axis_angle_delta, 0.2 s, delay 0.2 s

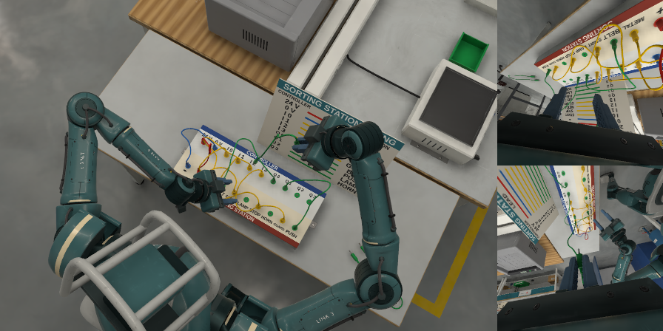R 482 -118 542, 0 51 -86, -100 0 0, 10. L 367 14 222, 43 -44 -79, 71 71 0, 49. Base. Camera 127 -173 1511, 25 13 -96, 49 -87 1

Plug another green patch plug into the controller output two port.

right gripper: 0.0
left position: 0.0 0.0 0.0
base: 0.0 0.0 0.0
